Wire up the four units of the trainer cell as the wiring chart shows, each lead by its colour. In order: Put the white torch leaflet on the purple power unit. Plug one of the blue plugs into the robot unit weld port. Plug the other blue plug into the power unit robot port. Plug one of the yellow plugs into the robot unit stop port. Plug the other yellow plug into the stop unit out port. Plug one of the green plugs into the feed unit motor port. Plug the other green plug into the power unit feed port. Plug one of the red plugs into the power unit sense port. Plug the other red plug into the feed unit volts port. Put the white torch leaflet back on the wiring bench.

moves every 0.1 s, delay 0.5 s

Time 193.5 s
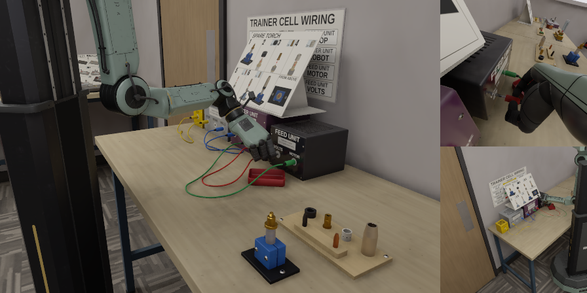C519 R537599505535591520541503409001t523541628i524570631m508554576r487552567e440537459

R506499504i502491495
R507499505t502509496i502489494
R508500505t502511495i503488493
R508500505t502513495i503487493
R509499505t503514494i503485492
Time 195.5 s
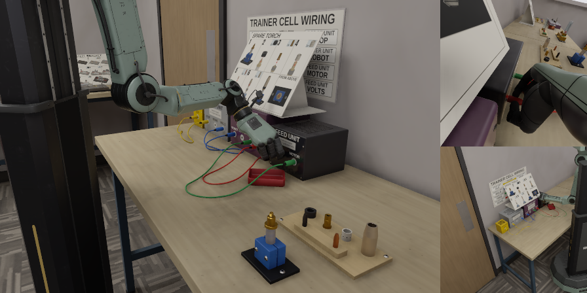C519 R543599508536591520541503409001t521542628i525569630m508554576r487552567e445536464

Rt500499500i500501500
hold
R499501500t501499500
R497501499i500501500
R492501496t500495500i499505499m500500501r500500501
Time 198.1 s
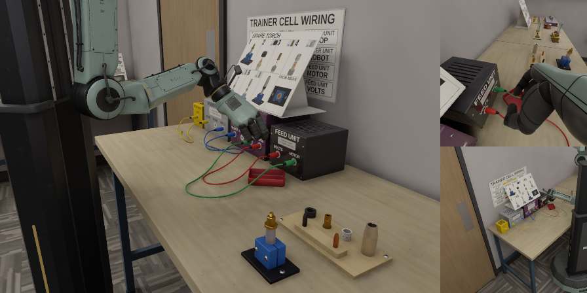C519 R529577498545585529542509410011t522535629i523578631m508553589r487548579e427536447

B470501484
B460502474
R496498499 B453502472
B448503473
B446503472
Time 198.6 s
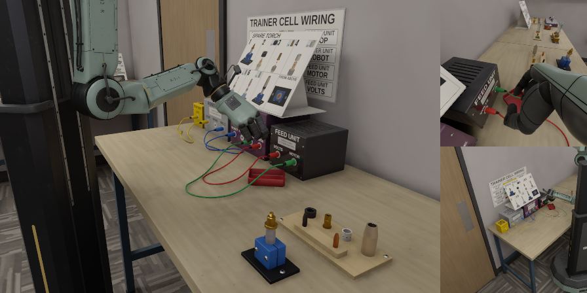C519 R528577499544585529543509410011t522535629i523578631m508553589r487548579e426536447

B447503475
B451503478
R500500501 B459503482
B468503488
B479502494
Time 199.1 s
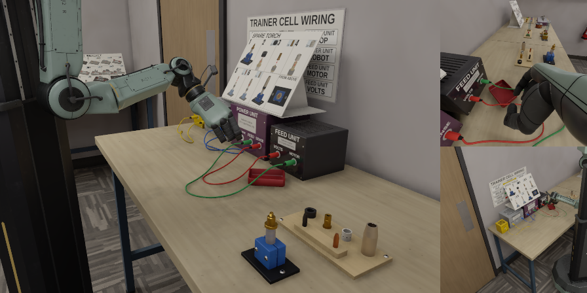C519 R507577495546585527538508408011t522535629i523578631m508553589r487548579e403536449

hold
hold
hold
hold
hold
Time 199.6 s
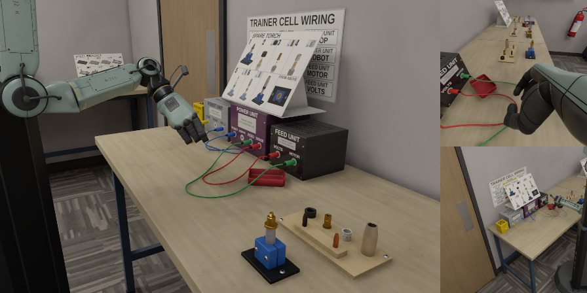C519 R485577492548584523531508405011t522535629i523578631m508553589r487548579e378536453

hold
hold
hold
B500500500
Rt500497504i499504505m500500504r500500501
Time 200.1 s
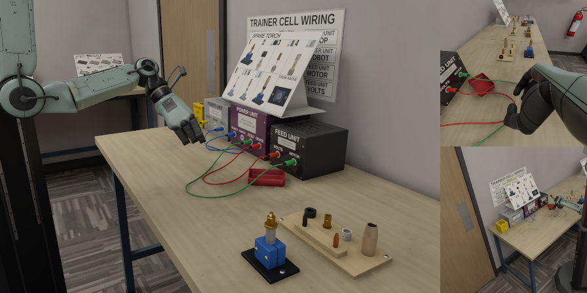C519 R484577492548585523531508405011t522535629i523578631m508553589r487548579e376536454

Rt500485515i499519517m499504524r500498515
Rt502467520i500536519m497529550r498512545
Rt499464514i503539510m497556551r496556562
Rt498473504i505524500m499565531r496575546
Rt496485498i504510498r500553518
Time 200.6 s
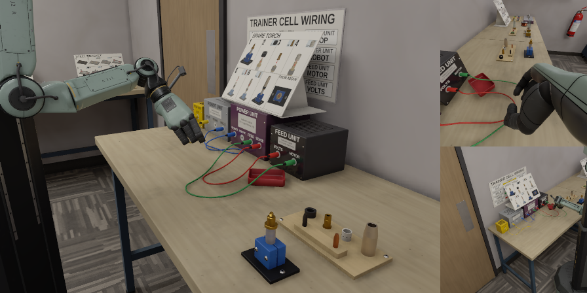C519 R484577492548585523531508405011t522535629i523578631m508553589r487548579e376536454

Rt498492498m500521501r501523500
Rr501512498
hold
R503497503499498500500t500507501i500497501m500496500r500498499
R510488511498494501500t500511501i500493501m500492500r500490500
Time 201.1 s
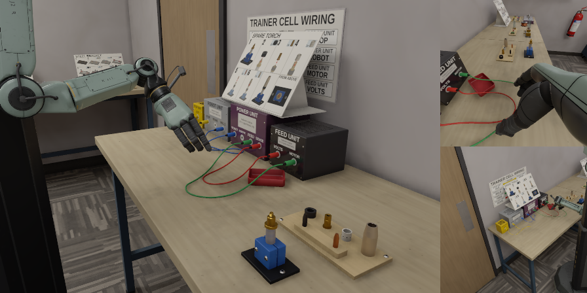C519 R484577492548585523531508405105t521493649i526622650m505614650r483609647e376536454

R517479519496491502500t500513501i500490501m500490500r500488500
R523474525494488502500t500511500i500490500m500490500r500490500
R525471528494486502500t499511500i500490500m500490500r500490500
R525469529494485502500t499511500i500490500m500489500r500490500
R525469528494485502500t500511500i500490500m500489500r500489500
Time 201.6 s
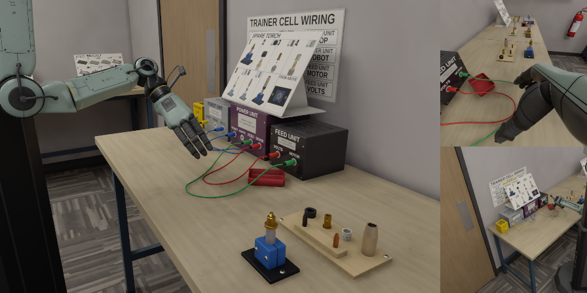C519 R485576493547585523534507406112t520492648i527623650m505623650r484621645e378536455

R525469528494485502500t500511500i500491500m500489500r500489500
R525469528494485502500t500510500i500491500m500490500r500489500
R525468528494485502500t500509500i500490500m500489500r500490500
R525469528495485501500t500508500i500489500m500489500r500490500
R525468528495485501500t500508500i500489500m500489500r500489500
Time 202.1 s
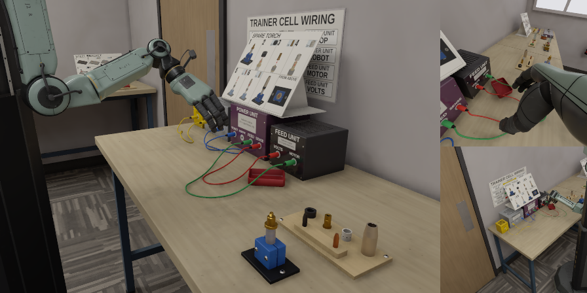C519 R497561508537589524556499417076t519511649i527605650m505606650r484604645e393537467

R524468528494485502500t500509500i501489500m500490500r500495500
R523468527494485502500t500503500m500494500r500495500
R524469527495484502500t500503500i500495500m500495500
R524469527495484502500i500497499m500499499
R523468526495485501500t501507499i500495499m500497499
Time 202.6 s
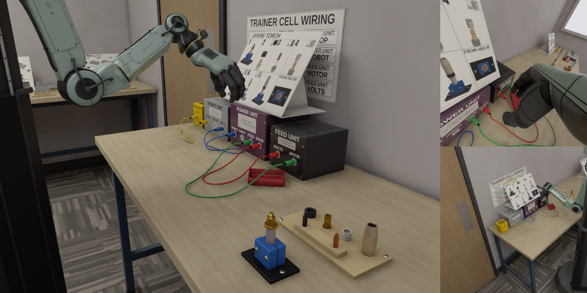C519 R510544524527593523578493437044t519525649i527589650m505588650r484587646e411533481

R523468525496485501500t500502500i500499500m500499500
R523468525496484501500i500501500
R522469524495484501500
R521470524495485501500
R521470524496485502500
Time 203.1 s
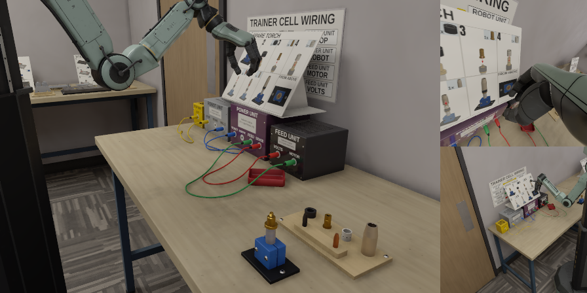C519 R522528538517597519592491461029t519531649i527579650m505579650r484580646e426525492

R521470524497484502500
R521470523497484501500
R521472523496484501500
R521474523496484501500
R522477523497485501500
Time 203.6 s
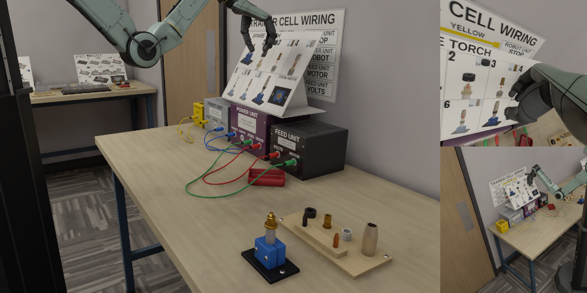C519 R534511552510599513599491491025t519534649i527579650m505578650r484580646e443510503

R523482524497485501500
R523488523497485501500
R521494520498487500500
R516499515499490500500
R508501507
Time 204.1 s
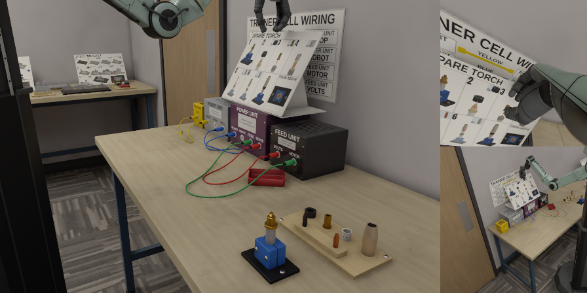C519 R545495565503600506597496523026t519534649i527579650m505578650r484580646e458490511

hold
hold
hold
R499511500
R499521499500500499500
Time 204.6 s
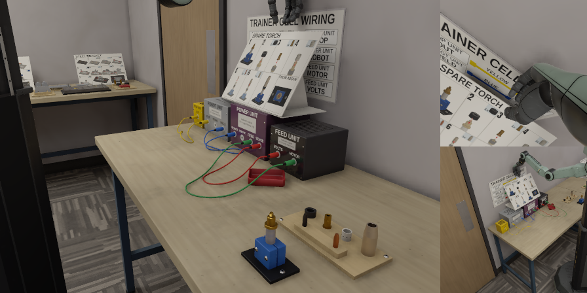C519 R556489577499600499588501548026t519534649i527579650m505578650r484580646e468468516

R500525499
R500523500
R499519500
R499514499
R500507499
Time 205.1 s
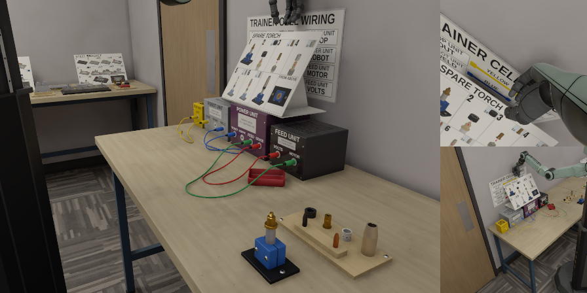C519 R557491577500600500588500548026t519534649i527579650m505578650r484580646e467469515

hold
R500500500
hold
Rt500502500i500499500m500498500r500498500
Rt500505500i500496500m500495500r500495500
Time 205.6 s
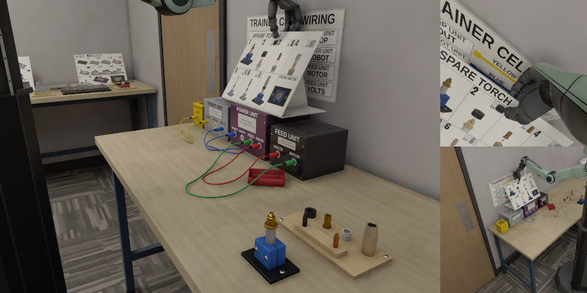C519 R557502577501600500588500548026t519534649i527579650m505578650r484580646e465476514

Rt500505500i500496500m500495500r500495500
Rt500505500i500495500m500495500r500495500
Rt500505500i500495500m500495500r500495500
Rt500505500i500495500m500495500r500495500
Rt500505500i500495500m500495500r500495500
Rt500500499i500495500m500494500r500495500
Rt500499500i500495500m500494500r500495500
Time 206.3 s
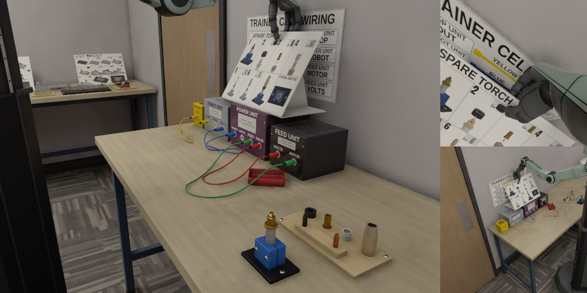C519 R557503577501600500588500548017t520538649i527575650m505574650r484575646e465476514

Ri500495500r500495500
R499499499t500505499i500498499m500498499r500494500
R494497497t501517495i499493497m500497498
R489494495500499500500t503527489i499488494m501494496r500496498
R479488490501497500500t503528488i499486494m501493496r501494497
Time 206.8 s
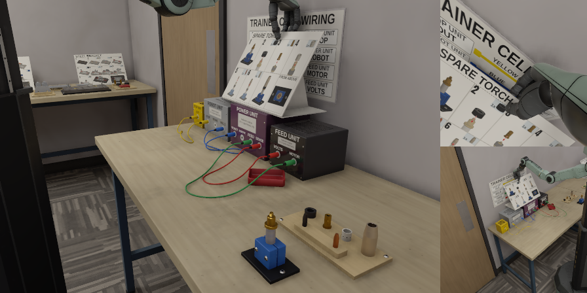C519 R557502577501600500588499548005t520543649i527567650m505566650r484567646e465476514

R471484486501496500500t503528489i499485494m501491496r501494497
R468483484500496501500t503526489r501496498
R469483485499497501500i500484493
R468480484i500484493m500493497
R464476483
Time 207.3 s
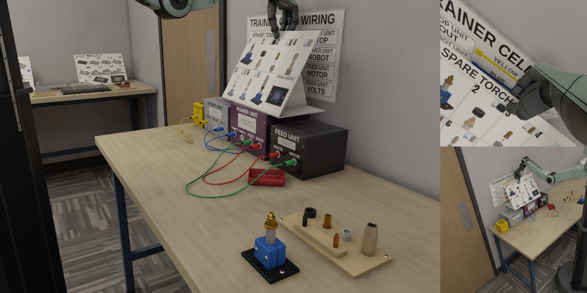C519 R554501576500600500587500549000t520545648i527564649m505563650r484563646e464479513

R458480492500499501500m500494497r500499500
R454488504
R454495517499498501500
R457498526
R463499528499499501500
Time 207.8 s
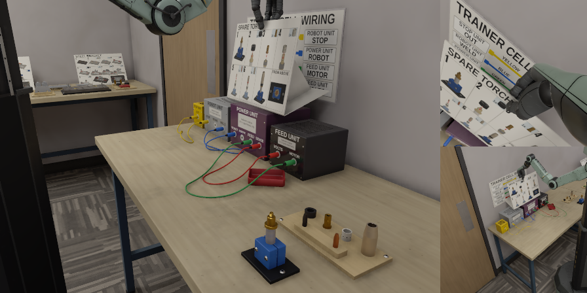C519 R538493567501600501584499554000t521546648i528563649m506561649r484560644e459490510

R469498524499499501500
R482498513500499501500
R494499503
hold
Rt501526489
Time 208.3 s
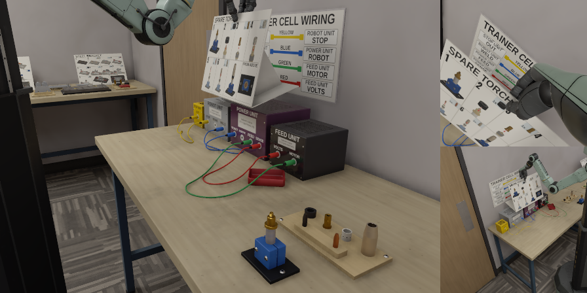C519 R512487572501600501583499555000t520546648i527563649m505561649r484560645e447497517

hold
hold
R499498500
hold
hold
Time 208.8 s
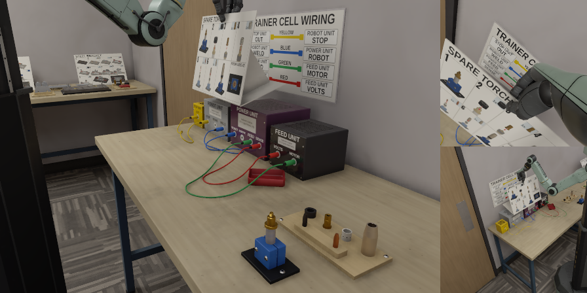C519 R505487577500600501583500556000t520546648i527563649m505561649r484560645e445497519

hold
R499499500
hold
B498500500
B493500499
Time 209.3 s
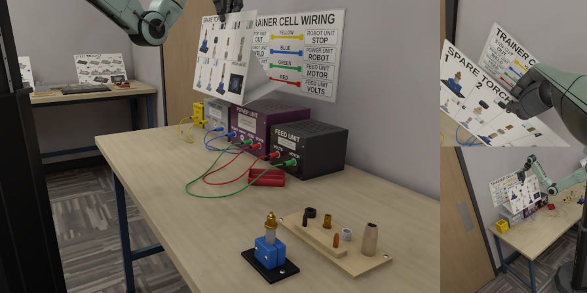C519 R505487577500600501583500556000t520546648i527563649m505561649r484560645e445497519

B484500498
B474500498
B466500498
B459500497
B453500496
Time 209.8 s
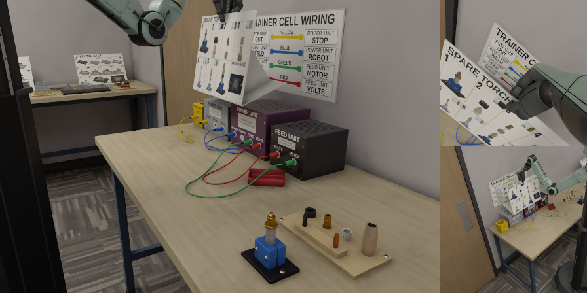C519 R505487577500600501583500556000t520546648i527563649m505561649r484560645e444497519

B448500495
B444500494
B442500494
B440500494
B440500494
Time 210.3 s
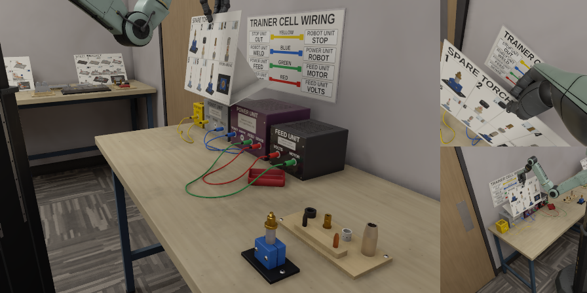C519 R491487580500600501583500555000t520546648i527563649m505561649r484560645e430497522

B442500494
B446500494
B451500494
B457500495
B463500496
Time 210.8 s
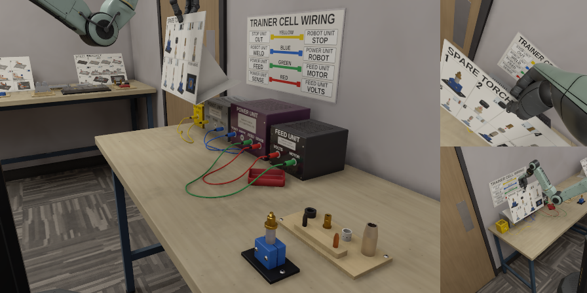C519 R460487586500600501584500554000t520546648i527563649m505561649r484560645e395497530

Rt500527489i500485494m500495498 B470500497
B479500498
B488500499
hold
Rt500527488i498487494r500497499
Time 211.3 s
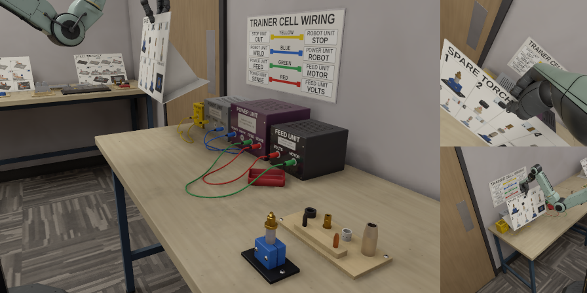C519 R435487590500600501585500552000t520546648i527563649m505561649r484560645e371497536

hold
hold
hold
hold
hold
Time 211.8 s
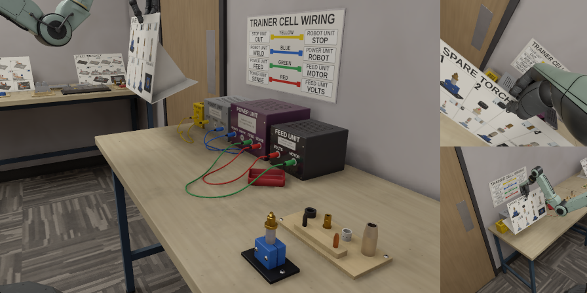C519 R428487592500600501586499551000t520546648i529563649m505562650r484561645e365497537

hold
R510502487500499500500
R519505475500498500500
R526507466500497500500
R530508461500496500500
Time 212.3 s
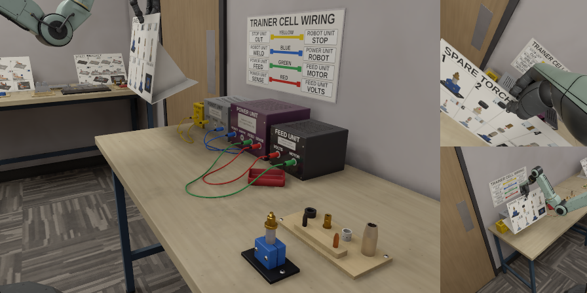C519 R428487592500600501586500552000t520546648i529563649m505562650r484560645e365497537

R532509460500496500500
R531510460500496500500
R526514461500496500500i498486494m501494497r501496498
R520519461499497500500
R505528467499498501500
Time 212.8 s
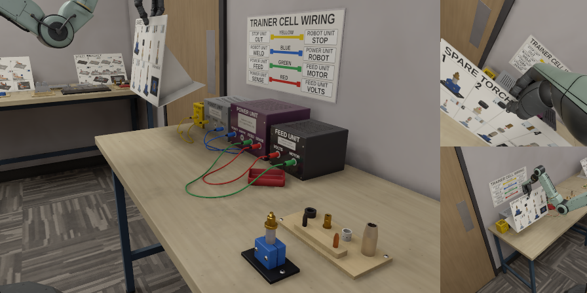C519 R436489583500600500584500554000t520546648i529563649m505562650r484560646e369499531

R490536475499499502500
R480540482498500502500r500498499
R477541487498500502500
R477543489498500502500
R478543489497500503500
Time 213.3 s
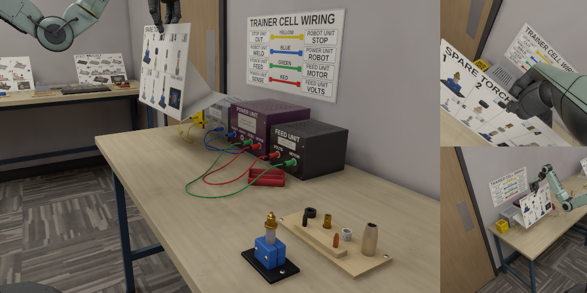C519 R452499559499600499580501561000t520546648i528563649m505561650r484560645e374503513

R482538490498500503500
R487532493498500502500
R497525499
R508518506499500501500
R518512511500501501500
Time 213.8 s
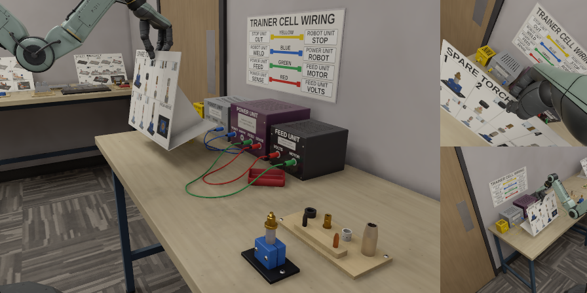C519 R441523550495600496579506561000t520546648i528563649m505561650r484560645e359518505

R523509514500502500500
R524509514500503500500
R523509514500504499500
R520510512500503499500
R516509510500502499500
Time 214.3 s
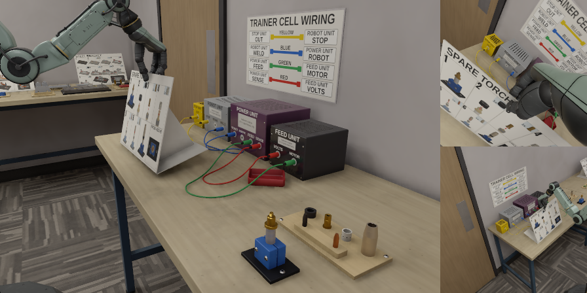C519 R439538549492599493579511561000t520546648i528563649m505562650r484560645e355521504

R511507507500502499500
R507505505r501494497
R503502502501501499500
hold
R500500500
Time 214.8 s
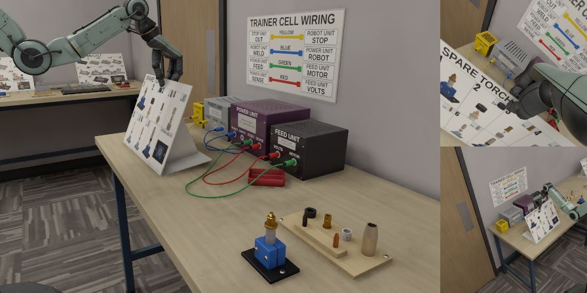C519 R451543556490599493581512557000t520547648i528563649m505562650r483562646e361516508

R500500500
Rt500520492i499489495m500495497r501495498
Rt500507498i499496499m500498499r500498499
Rt500499500i500501500m501500500r500501500
Rm500501500
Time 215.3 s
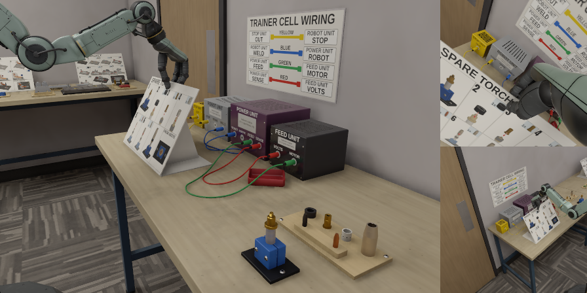C519 R454545559490599494582511556000t520547648i528564650m505563650r483563646e363514510

Rr500501500
Rt500499500i500501500m500501500
Rt500497500i500502500m500503500r500503499
Rt500493500i500507500m500509500r500509500
Rt500490500i499511499m500512499r501514499
Rt500489500i499512500m500512499r501513499
Rt500489500i499511500m500511499r501510499
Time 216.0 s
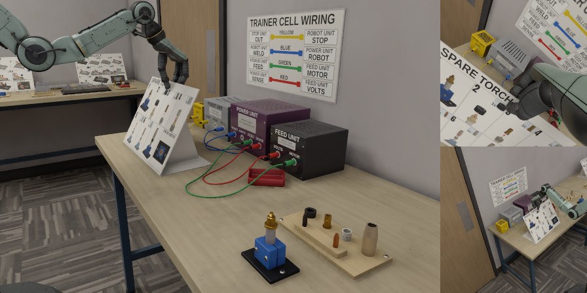C519 R454545559491599494583511555002t520545648i528566650m505565651r483565647e363514509

Rt500489500i500510500m500510500r500509500
Rt500489500i500510500m500510500r500510500
Rt500489500i500511500m500510500r500511500
Rt500489500i500511500m500511500r500511500
Rt500489500i500510500m500510500r500510500
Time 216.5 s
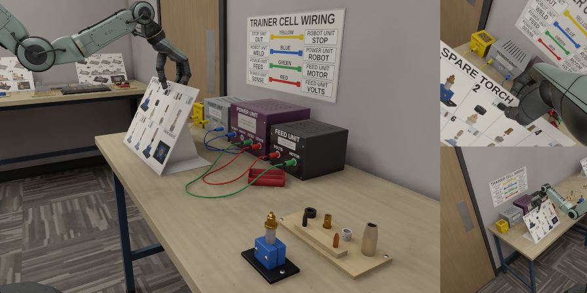C519 R454545559491599494583511555027t519533648i527579650m505579650r484580645e363514509

Rt500494500m500507500
hold
hold
hold
hold
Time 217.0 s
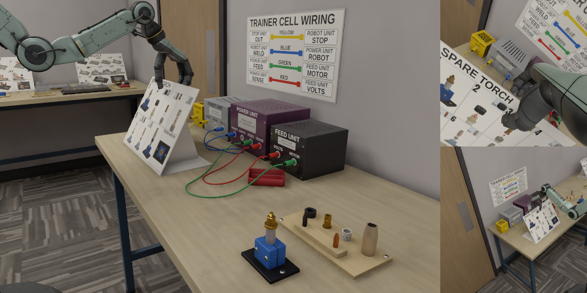C519 R454545559491599494583511555064t519514648i527597650m505597650r484598645e363514509

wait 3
R501497500
R505485503
R507472504501500499500
R497466499503500495500
R486464493505500491500
R478467489506500490500
R475472487507500490500
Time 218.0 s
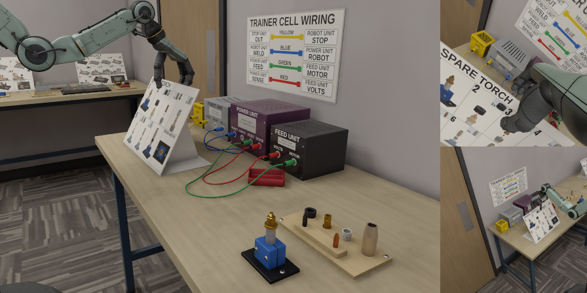C519 R455544559491599494583511555070t519511648i527600650m505601650r484601645e363514510

R482484490505500493500
hold
R500501500
hold
hold
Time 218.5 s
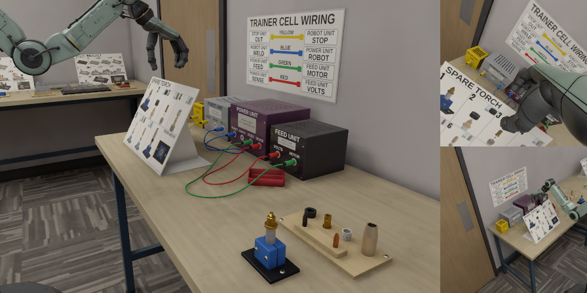C519 R450525557505600503583494555070t519511648i527600650m505601650r484601645e360517508

hold
hold
R500500499
hold
hold
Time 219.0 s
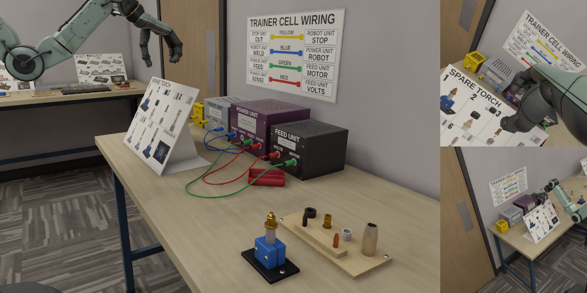C519 R447523555509599506583489555070t519511648i527600650m505601650r484601645e356520505

hold
hold
hold
hold
hold
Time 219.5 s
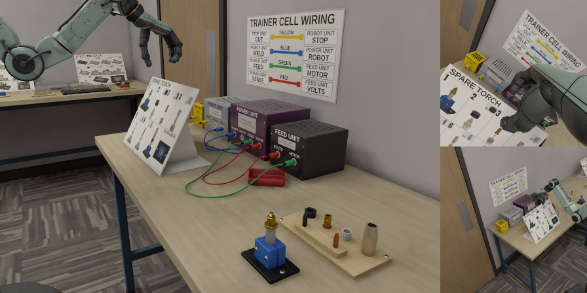C519 R447523555509599506583489555070t519511648i527600650m505601650r484601645e356520505

hold
hold
hold
hold
hold
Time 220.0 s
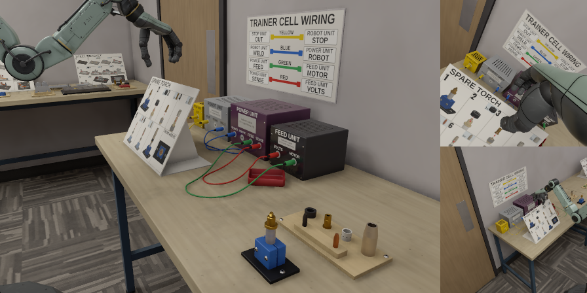C519 R447523555509599506583489555070t519511648i527600650m505601650r484601645e356520505

hold
hold
hold
hold
hold
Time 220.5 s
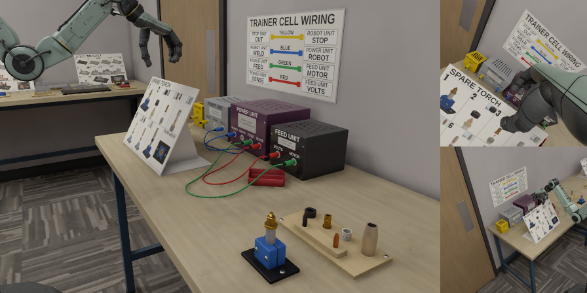C519 R447523555509599506583489555070t519511648i527600650m505601650r484601645e356520505

hold
hold
hold
hold
hold
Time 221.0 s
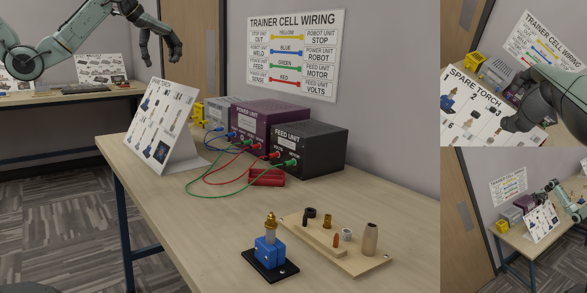C519 R447523555509599506583489555070t519511648i527600650m505601650r484601645e356520505

done
